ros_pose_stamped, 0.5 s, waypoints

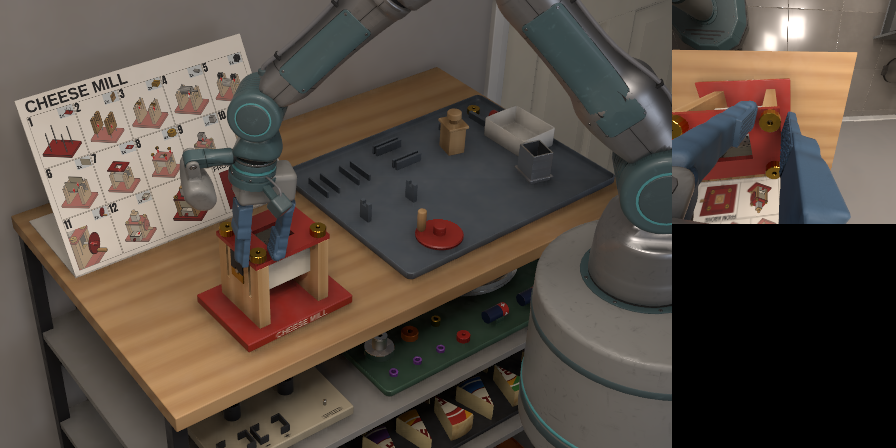R 393 446 154, 4 10 -99, 26 96 10, 34. Base. Camera -759 1073 1165, 67 -46 -59, -56 -83 1
pose: {position: {x: 0.3928, y: 0.4458, z: 0.1543}, orientation: {x: 0.133, y: 0.990, z: 0.051, w: 0.011}}
gripper: {position: 0.0344}
base: {forward: 0.0000, left: 0.0000, turn_left: 0.000}

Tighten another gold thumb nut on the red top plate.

pose: {position: {x: 0.3804, y: 0.4444, z: 0.1546}, orientation: {x: -0.255, y: 0.966, z: 0.052, w: -0.013}}
base: {forward: 0.0000, left: -0.0002, turn_left: 0.000}
